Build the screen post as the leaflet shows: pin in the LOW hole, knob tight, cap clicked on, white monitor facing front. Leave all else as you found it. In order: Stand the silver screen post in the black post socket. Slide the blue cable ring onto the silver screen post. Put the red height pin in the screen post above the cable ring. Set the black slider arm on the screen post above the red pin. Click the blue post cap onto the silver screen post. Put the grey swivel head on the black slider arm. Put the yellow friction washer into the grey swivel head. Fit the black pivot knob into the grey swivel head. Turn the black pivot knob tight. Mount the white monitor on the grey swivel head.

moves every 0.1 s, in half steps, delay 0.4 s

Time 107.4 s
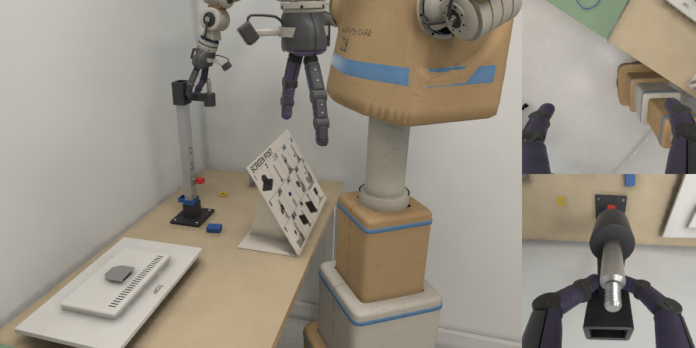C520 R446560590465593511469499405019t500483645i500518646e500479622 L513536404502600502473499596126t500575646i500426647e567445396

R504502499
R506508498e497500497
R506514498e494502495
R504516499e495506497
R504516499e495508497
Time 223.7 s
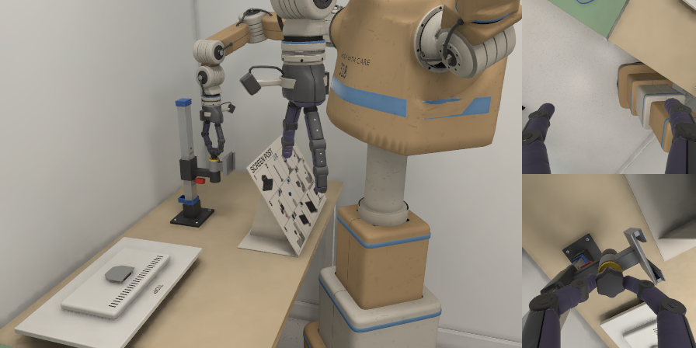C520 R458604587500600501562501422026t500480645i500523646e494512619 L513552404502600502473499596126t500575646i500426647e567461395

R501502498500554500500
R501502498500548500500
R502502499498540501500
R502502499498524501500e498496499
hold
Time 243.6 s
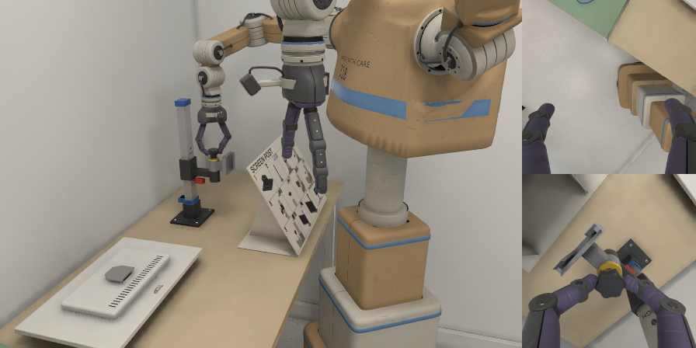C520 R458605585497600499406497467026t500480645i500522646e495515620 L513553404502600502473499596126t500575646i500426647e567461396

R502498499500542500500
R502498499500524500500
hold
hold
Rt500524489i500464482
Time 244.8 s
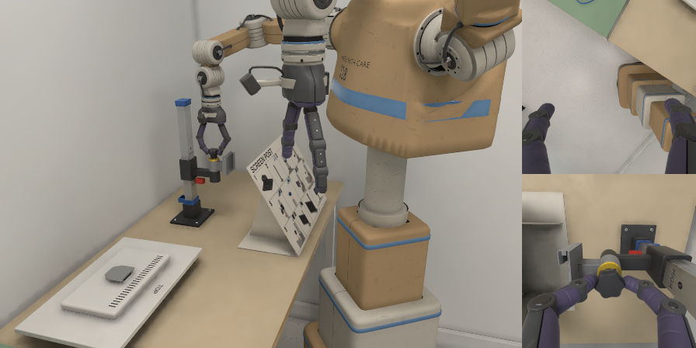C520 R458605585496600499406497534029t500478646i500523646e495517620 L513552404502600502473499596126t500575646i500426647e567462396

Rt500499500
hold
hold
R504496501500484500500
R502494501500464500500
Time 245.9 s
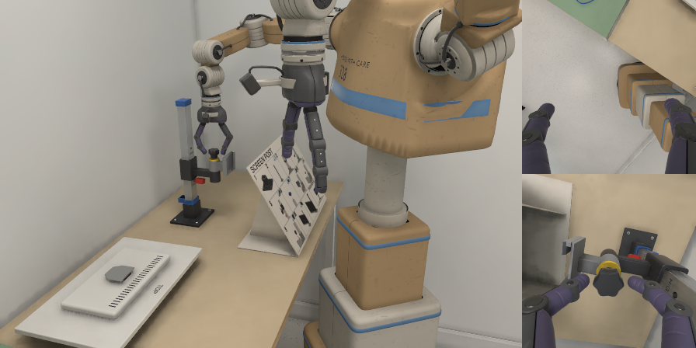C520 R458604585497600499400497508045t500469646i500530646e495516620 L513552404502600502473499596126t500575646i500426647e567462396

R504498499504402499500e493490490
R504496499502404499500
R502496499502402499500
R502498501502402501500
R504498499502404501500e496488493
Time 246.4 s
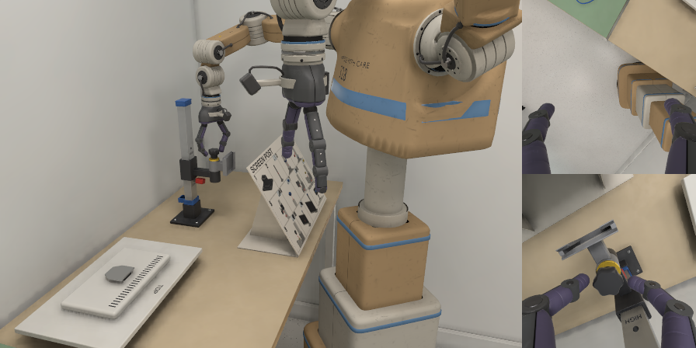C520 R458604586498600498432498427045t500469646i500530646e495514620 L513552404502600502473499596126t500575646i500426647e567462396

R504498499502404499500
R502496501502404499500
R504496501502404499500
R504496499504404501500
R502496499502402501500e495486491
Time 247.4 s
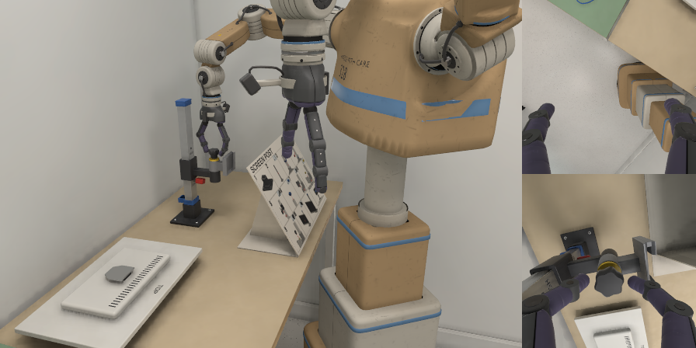C520 R458604587499600501588501453045t500469646i500530646e494509618 L513552404502600502473499596126t500575646i500426647e567461396

R502496499502454499500e498506499
R502496499500476500500
hold
hold
Rt500504500i500495500
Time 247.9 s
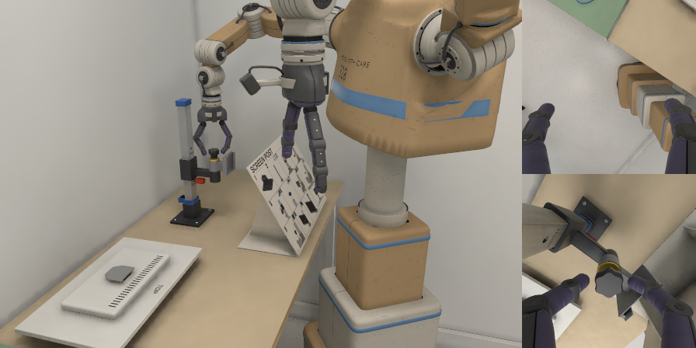C520 R458605587498600502595501530045t500469646i500530646e494508618 L513552404502600502473499596126t500575646i500426647e567461396

hold
Rt500504500
Rt500504500i500496500
Rt500504500i500496500
Rt500504500i500496500
Rt500504500i500501500
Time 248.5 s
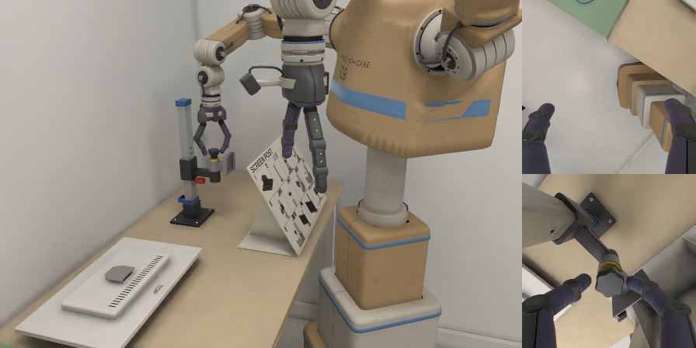C520 R457604587498600502590501544039t500472646i500527646e494509618 L513552404502600502473499596126t500575646i500426647e567461396

Rt500504499i500492498
Rt500516494i500474490
Rt500527487i500458478
Rt500531484i500455473
Rt500531484
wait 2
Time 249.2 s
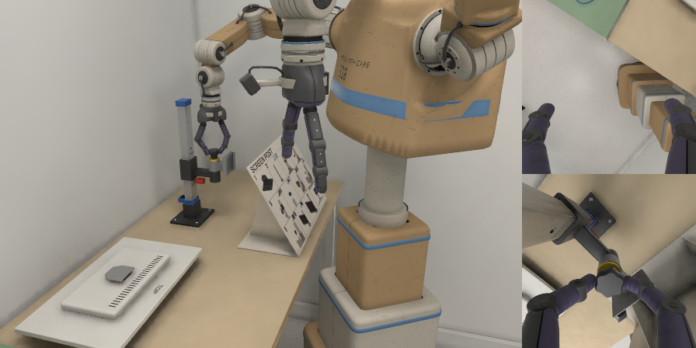C520 R457604587498600502590501544027t500478645i500522646e494509618 L513552404502600502473499596126t500575646i500426647e567462396

R504498499500516500500t500530485
R504500499500534500500
R504500499500552500500
R502500499498566501500
R502500499498574501500
R504500501498576501500
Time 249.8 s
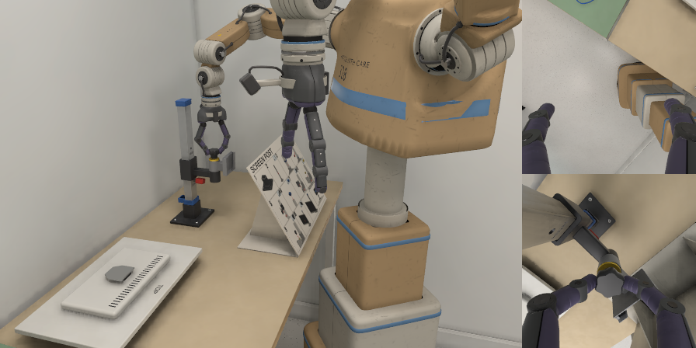C520 R457605587498600502590501543026t500479645i500522646e494509618 L513552404502600502473499596126t500575646i500426647e567461396

R504500501498576501500
R502500499498574501500
R502498499498576501500
R504498499498576501500
R502500499500574500500e494504495
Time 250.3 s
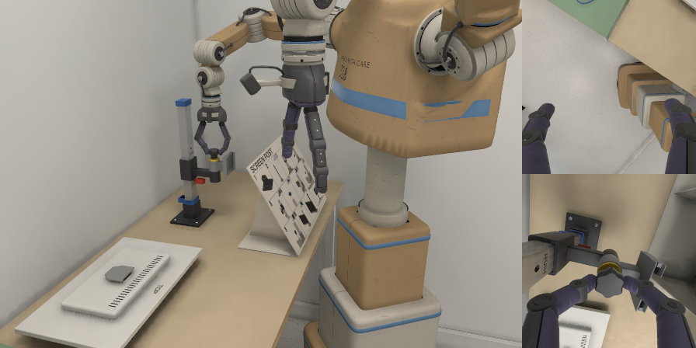C520 R458605587499600502598501481026t500479645i500522646e494511619 L513552404502600502473499596126t500575646i500426647e567462396

R502500499500574500500
R502498499498572501500
R502498499498574501500
R502498499498576501500
R502498499498576501500e497500497
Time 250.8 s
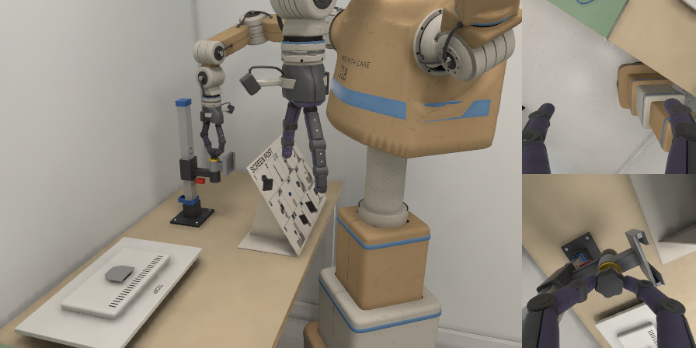C520 R458605587500600501561501421026t500479645i500522646e494513619 L513552404502600502473499596126t500575646i500426647e567462396

R502498499498574501500
R502498499498572501500
R502498501498574501500
R502498499498574501500
R504498499498574501500e496494495 Le498500501
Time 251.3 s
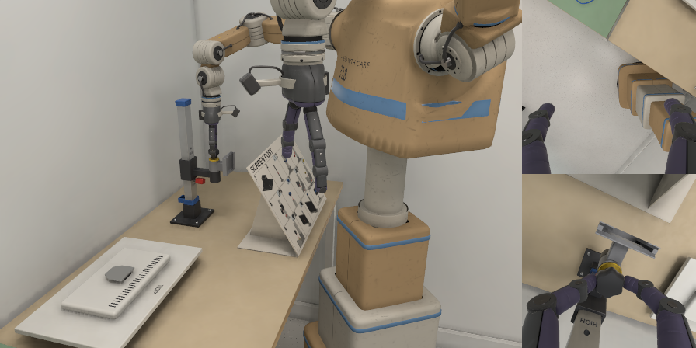C520 R459605586500600499496499400026t500479645i500522646e495515620 L513552404502600502473499596126t500575646i500426647e567462396

R502498499498574501500
R502498499498574501500
R502498499498576501500
R502498499498574501500
R502498499498574501500
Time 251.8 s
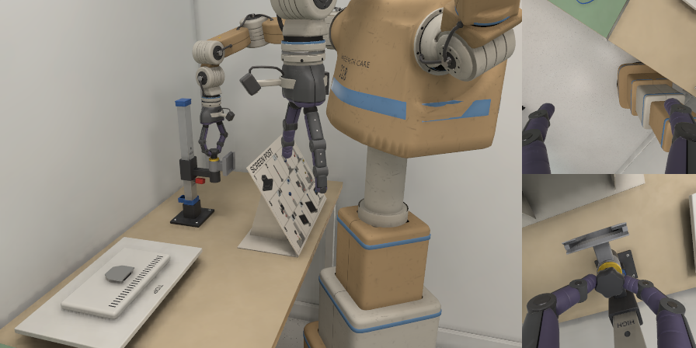C520 R459605586499600498432498426026t500479645i500522646e495515620 L513552404502600502473499596126t500575646i500426647e567461396

R502498499498574501500e497500497
R502498499500570500500
R502498499500558500500
R502498501499542502500
R502498501499522502500
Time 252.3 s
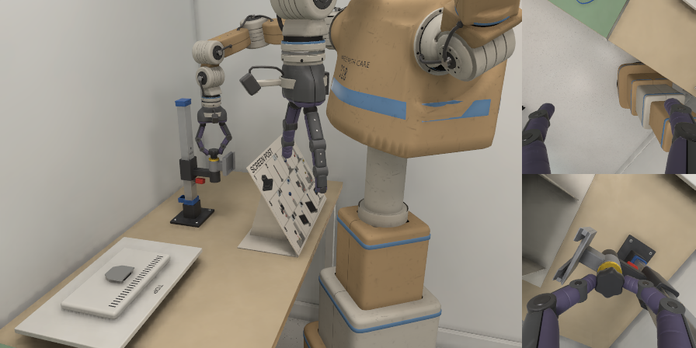C520 R458605585497600498401497488026t500479645i500522646e495517620 L513552404502600502473499596126t500575646i500426647e567461396

R502498501500506500500
hold
hold
R502498499t500516494i500475490
Rt500501500i500499500
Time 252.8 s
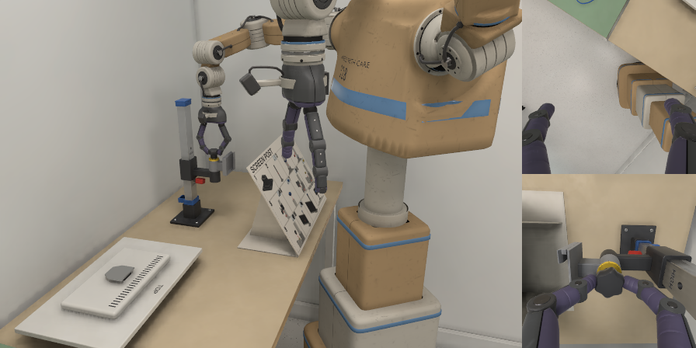C520 R458605585496600499406497534026t500479645i500522646e495518620 L513552404502600502473499596126t500575646i500426647e567461396

Rt500498500i500502500
Rt500497500i500504500
Rt500494500i500507500
Rt500492500i500507500
Rt500495500i500504500
hold
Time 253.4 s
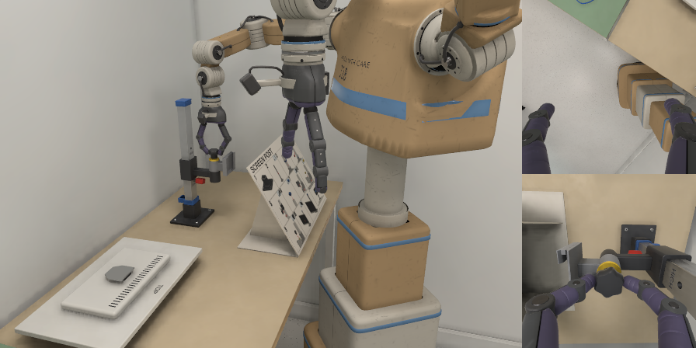C520 R458605585496600499406497534030t500477645i500523646e495517620 L513552404502600502473499596126t500575646i500426647e567461396

hold
hold
R504496501500484500500
R504494501500466500500
R502496499502438499500
R502496499502416499500e493480491
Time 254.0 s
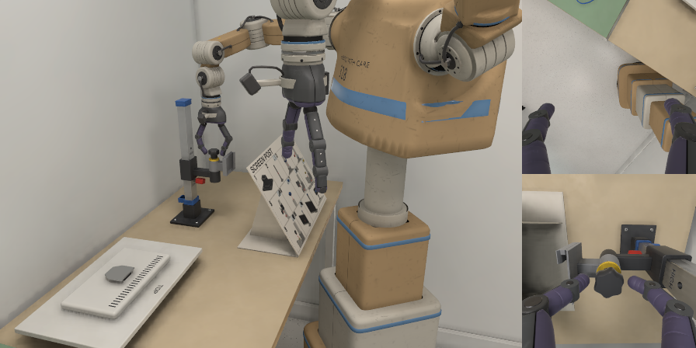C520 R458605585496600499406497534045t500469645i500530646e495518620 L513552404502600502473499596126t500575646i500426647e567461396

R502496499502408499500t500500501
R502496499502406501500
R502498499502404499500e494488493
R504498501502402499500
R502496499502404499500
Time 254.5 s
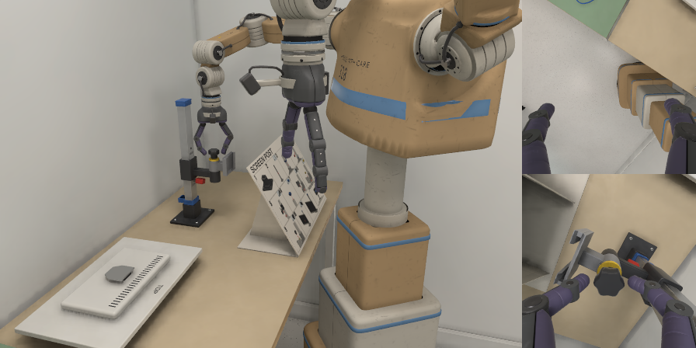C520 R458605586497600498402497481045t500469645i500530646e495515620 L513552404502600502473499596126t500575646i500426647e567461396

R502496499502404499500
R502496499502404501500
R504498499502404501500
R504498501502406499500
R502496499502402499500
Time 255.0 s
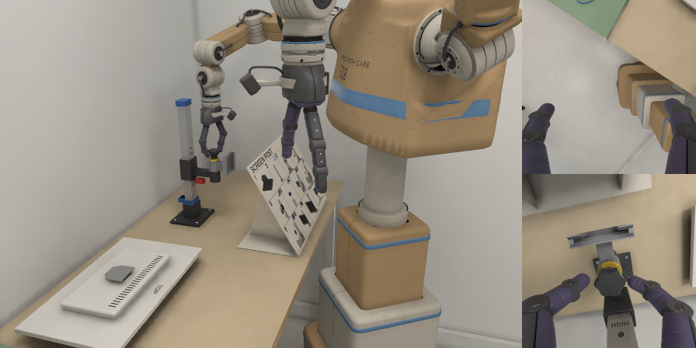C520 R458605586499600499455498411045t500469646i500530646e494513619 L513552404502600502473499596126t500575646i500426647e567461396

R502496499502404499500
R504496499504406499500
R504496499502404501500e495486491
R504498499502404501500
R502498499502404499500
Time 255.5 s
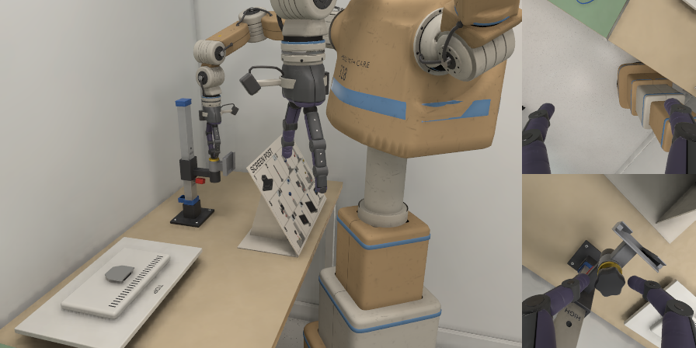C520 R458605587500600500544500410045t500469646i500530646e494511619 L513552404502600502473499596126t500575646i500426647e567461396

R502496499502404499500
R504496499502404499500
R504496499502406501500e500506500
R502498501502428501500
R504498501502454499500
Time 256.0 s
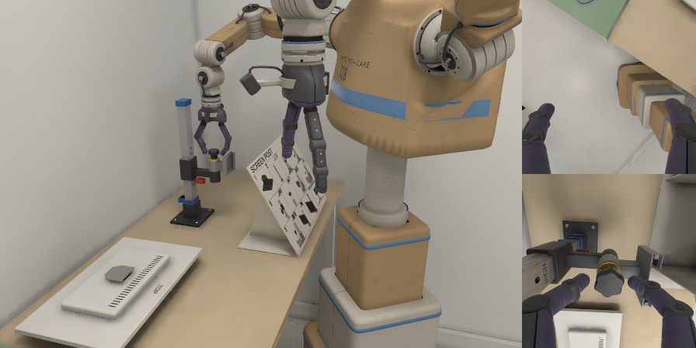C520 R458605587499600502598501479045t500469646i500530646e494509618 L513552404502600502473499596126t500575646i500426647e567461396

R502496499500478500500
hold
hold
R504498499500500500500
Rt500506500i500496501
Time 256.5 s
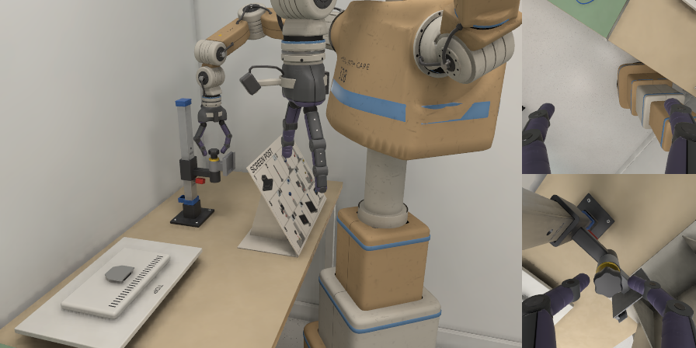C520 R458605587498600503590501543045t500469646i500530646e494509618 L513552404502600502474499596126t500575646i500426647e568462396

hold
Rt500506500i500495500
Rt500506500i500494500
Rt500506500i500494500
Rt500500499i500494500
Rt500507497i500490497
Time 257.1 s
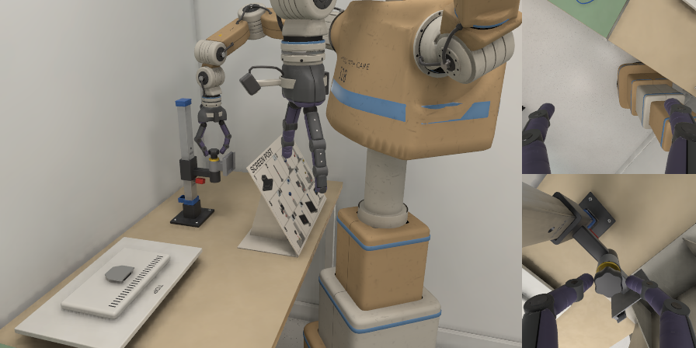C520 R458605587498600502590501544038t500473646i500528647e494509618 L513552404502600502473499596126t500575646i500426647e568462396

Rt500520492i500473488
Rt500532485i500460477
Rt500534483i500456473
hold
hold
hold
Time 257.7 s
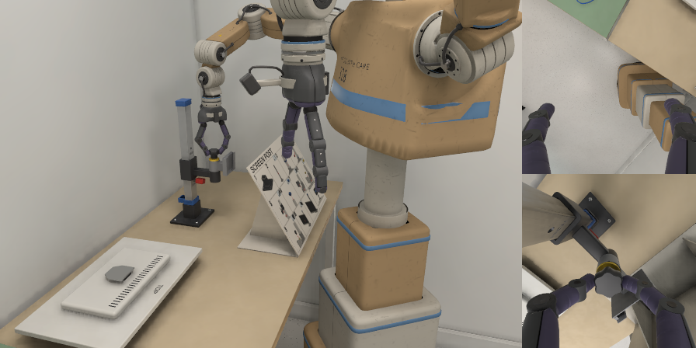C520 R458605587498600502590501544027t500478646i500521646e494509618 L513552404502600502473499596126t500575646i500426647e568462396

hold
R504494499
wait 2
R504496499500516500500
R504496499500534500500
R504496499498548501500
R504496499498562501500
R504496499500568500500
R504496499500568500500
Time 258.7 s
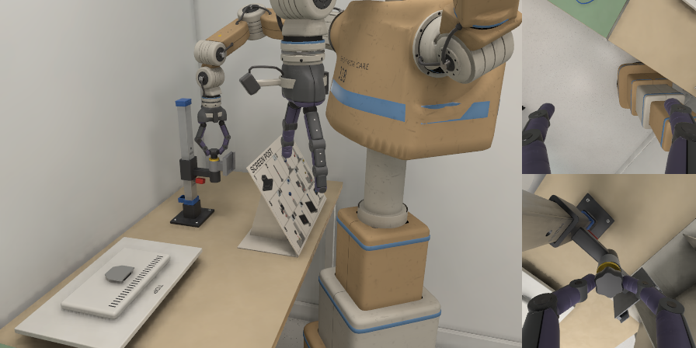C520 R458605587498600502593501536026t500479645i500521646e494509618 L513552404502600502473499596126t500575646i500426647e568462396

R504496499498568501500
R504496499498568501500
R504496499498568501500e497500497
R504496499498568501500
R504496499500568500500
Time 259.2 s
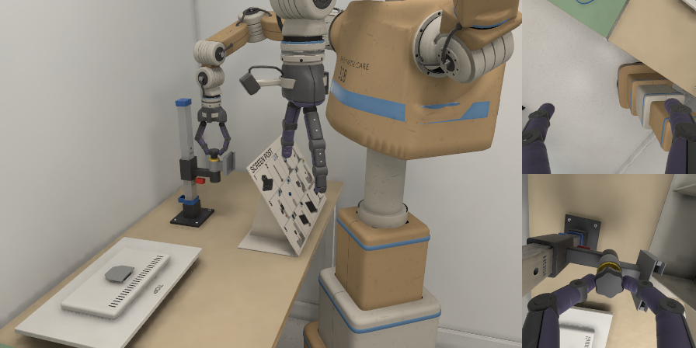C520 R458605587499600502598501478026t500479645i500521646e494511619 L513552404502600502473499596126t500575646i500426647e568462396

R504496499500568500500
R504496499498568501500
R504496499498568501500
R504496499498568501500
R504496499498566501500
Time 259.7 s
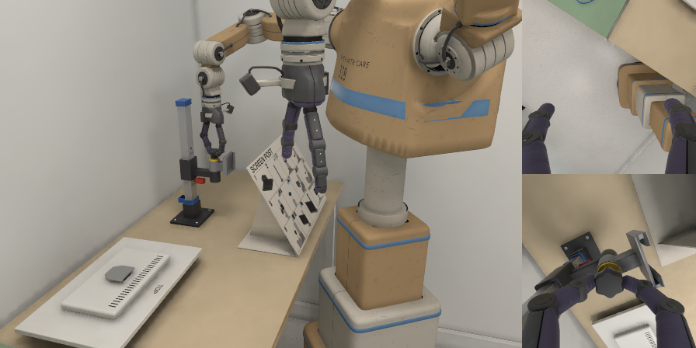C520 R458605587500600501569501428026t500479645i500521646e494512619 L513553405502600502473499596126t500575646i500426647e567461396

R504496499498556501500
R504496499500540500500
R502496499500522500500
hold
hold
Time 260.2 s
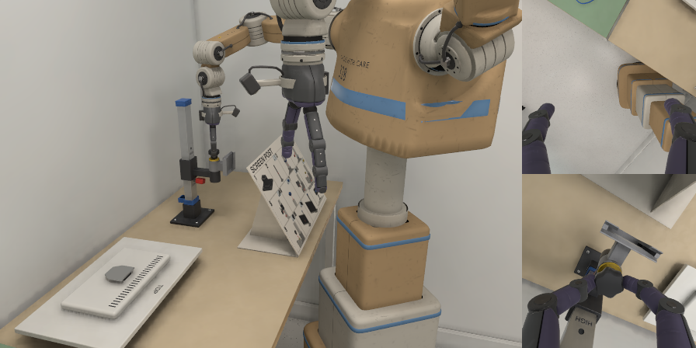C520 R459605586500600499507499400026t500479645i500521646e495515620 L513552404502600502473499596126t500575646i500426647e567461396

R504496499500516500500
R504496499500534500500e496496495
R504496499500550500500
R504496499498562501500
R504496499498566501500
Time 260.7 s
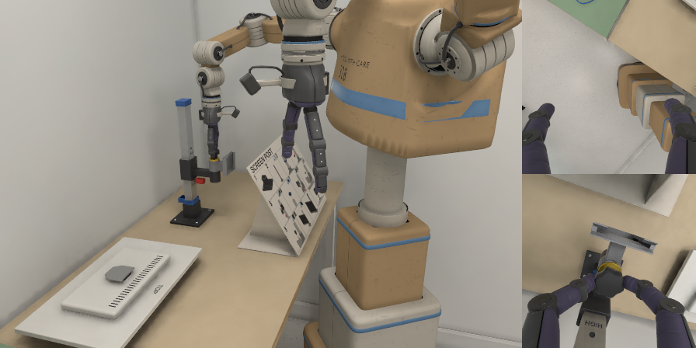C520 R459605586500600499492499400026t500479645i500521646e495515620 L513552404502600502473499596126t500575646i500426647e567461396

R504496499498568501500
R503496497498568501500e496500495 Le494502500
R503496497500568500500e493492491
R503496497500568500500
R503496497498570501500
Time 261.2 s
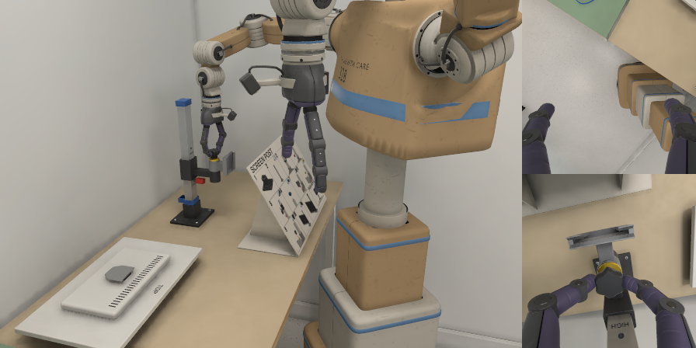C520 R459605586499600498442498419026t500479645i500522646e495516620 L513552404502600502473499596126t500575646i500426647e568462396

R502496499498568501500
R502496499498570501500e497502497
R502496499498570501500
R502498499500566500500
R502498501501554502500
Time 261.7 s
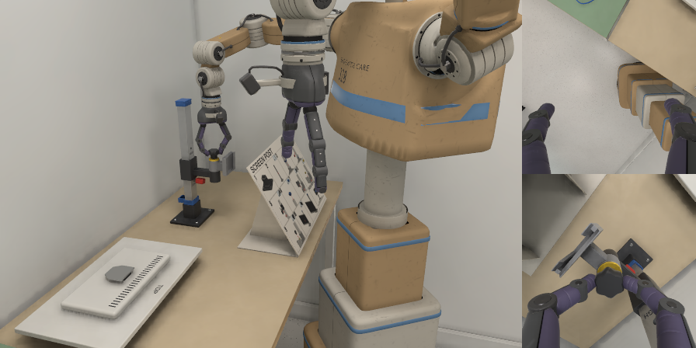C520 R458605585498600498407497464026t500479645i500522646e495516620 L513552404502600502473499596126t500575646i500426647e568463396

R502496499499540502500
R502496499498522501500
R502498501500508500500
hold
hold
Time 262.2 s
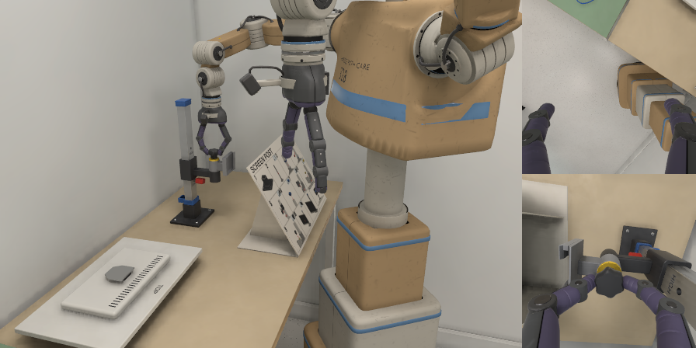C520 R458605585496600499404496528026t500479645i500521646e495517620 L513552404502600502473499596126t500575646i500426647e568462396

hold
Rt500525489i500464481
Rt500509497i500487496
Rt500499500i500501500
Rt500497500i500503500
Rt500496500i500504500
Rt500492500i500508500
Rt500493500i500506500
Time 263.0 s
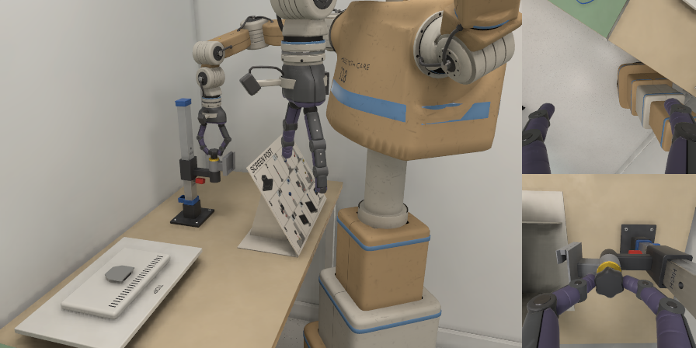C520 R458605586496600499406497534028t500478646i500522646e495518620 L513552404502600502473499596126t500575646i500426647e568462396

Rt500496500
hold
Rt500501500
hold
hold
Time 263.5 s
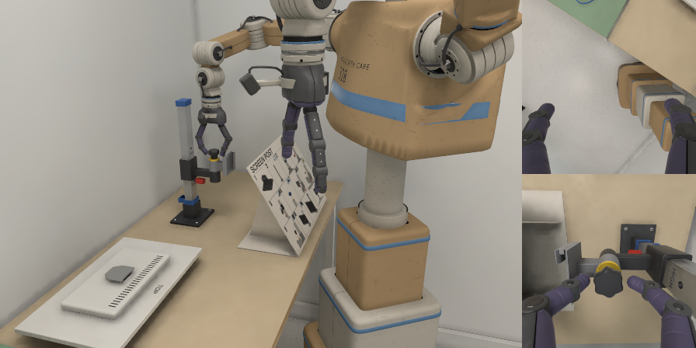C520 R458605586496600499406497534045t500469646i500530647e495518620 L513552404502600502473499596126t500575646i500426647e568462396

hold
hold
hold
R501498498
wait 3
R504494501500484500500
R504494501500464500500
R502496499502438499500e498490492
R502496499502416499500
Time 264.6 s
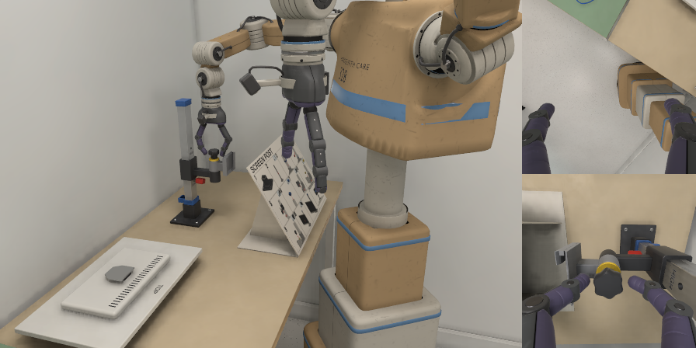C520 R457605585496600499406497534045t500469646i500531647e495518620 L513552404502600502473499596126t500575646i500426647e568462396

R501496498502406499500
R504496499502404499500
R502496499502402501500e498488492
R502496499502402501500
R504496499502404499500
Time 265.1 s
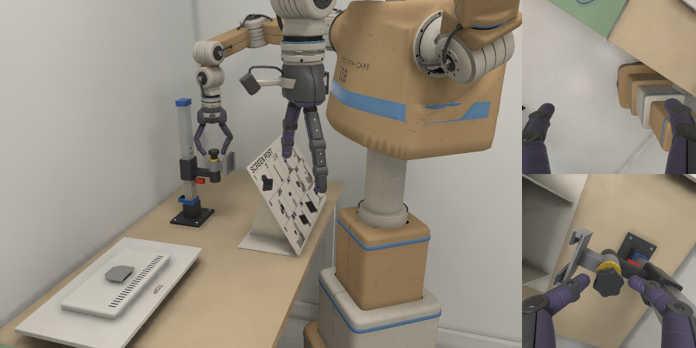C520 R458605585497600498402497482045t500469646i500531647e495516620 L513552404502600502473499596126t500575646i500426647e568462396

R504498499502404499500
R502498499502404499500
R502496499504402499500e493490490
R502496501504406501500
R502496499502404499500
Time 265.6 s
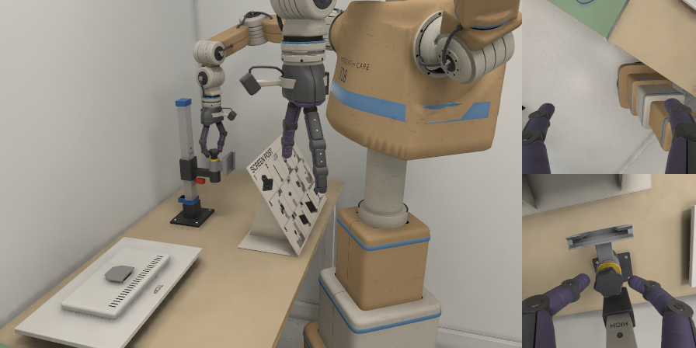C520 R459605586499600498455498411045t500469646i500531647e495514620 L513552404502600502473499596126t500575646i500426647e568462396

R502496499502404499500e496488495
R504496501502402499500
R504496499502404499500
R504498499502406499500
R502498499502404501500e495486491
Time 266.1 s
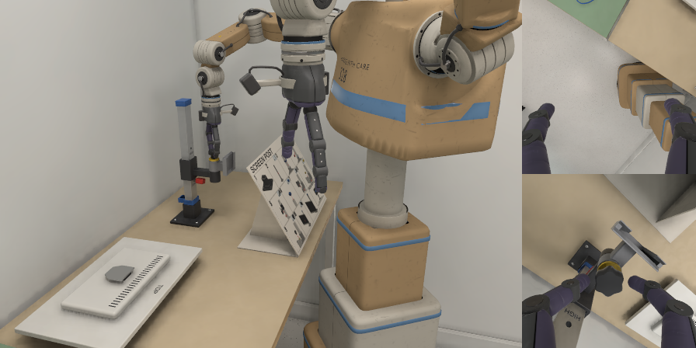C520 R458605586500600500534500406045t500469646i500531647e494512619 L513552404502600502473499596126t500575646i500426647e568462396

R502496499502402501500e496494495
R502496499502402499500
R504498501502408499500
R502498501502430501500
R502496499502452501500
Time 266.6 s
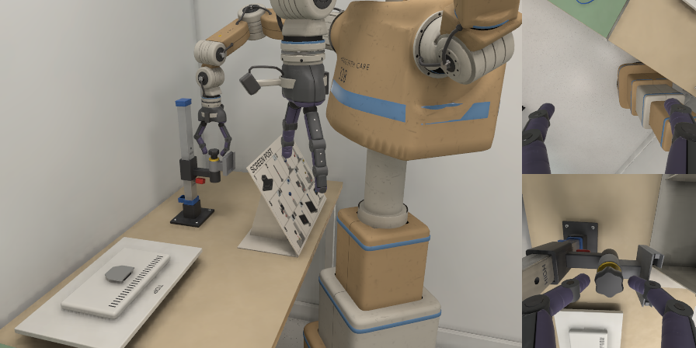C520 R458605587499600502598501479045t500469646i500531647e494509618 L513552404502600502473499596126t500575646i500426647e568462396

R504496499500476500500
hold
hold
hold
Rt500504500i500495500
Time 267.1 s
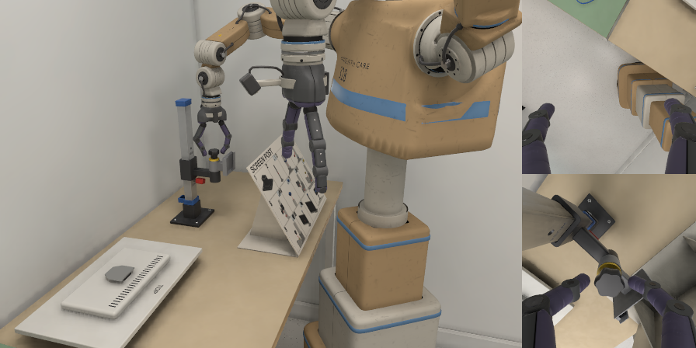C520 R457605587498600503590501543045t500469646i500531647e494508618 L513552404502600502473499596126t500575646i500426647e567462396

hold
Rt500504500i500495500
Rt500504500i500495500
Rt500504500i500495500
Rt500504500i500495500
Rt500501500i500498500
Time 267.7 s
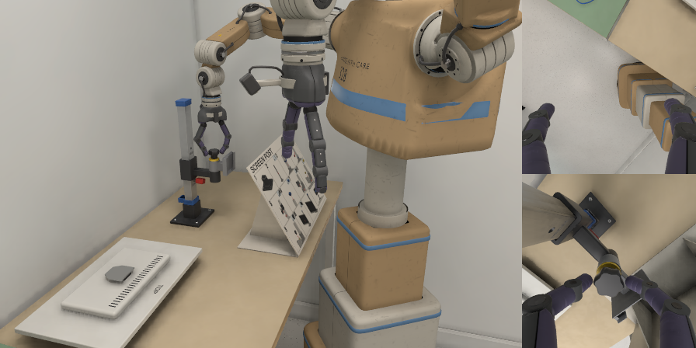C520 R458605587498600502590501544036t500473646i500526647e494508618 L513552404502600502473499596126t500575646i500426647e568462396

Rt500512496i500481493
Rt500524490i500465483
Rt500532484i500456473
R502496499
Rt500531484i500456473
hold
Rt500531485
hold
R502496499500508500500
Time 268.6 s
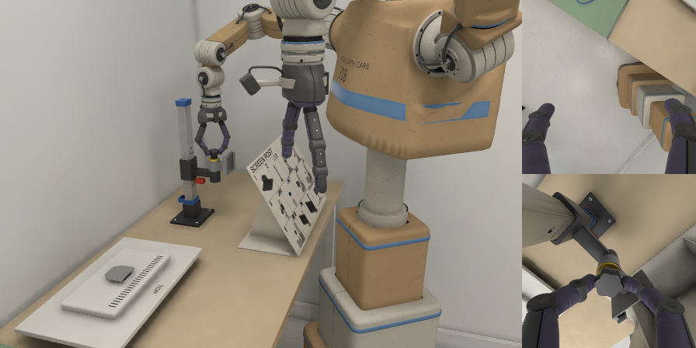C520 R458605587498600502590501544026t500478645i500521646e494508618 L513552404502600502473499596126t500575646i500426647e568462396

R502498499500524500500
R502498499500540500500
R502498499498556501500
R504498499498566501500
R504498499498568501500
R502498499498566501500
R504498499498568501500
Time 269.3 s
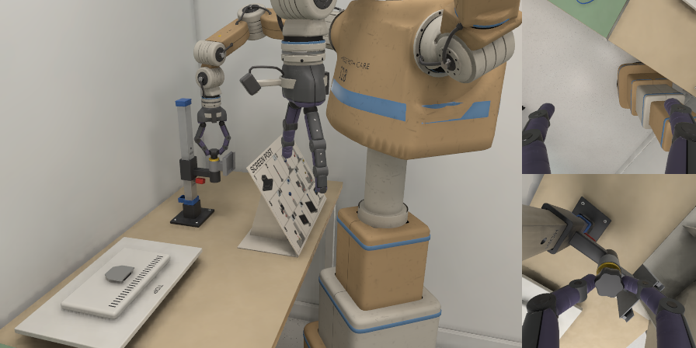C520 R458605587499600503597501523026t500479645i500521646e494509618 L513552404502600502473499596126t500575646i500426647e568462396

R504498499500568500500
R502498499500568500500e497502497
R502498499498568501500
R502498499498568501500
R502498499498568501500
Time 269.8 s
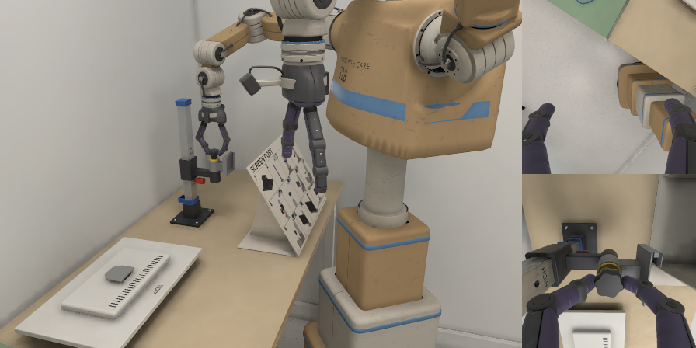C520 R458605587499600501594501466026t500478645i500521646e494512619 L513552404502600502473499596126t500575646i500426647e567462396

R502498499498570501500
R502498499498570501500
R502498499500570500500e494502495
R502498501500564500500
R500500500498550501500
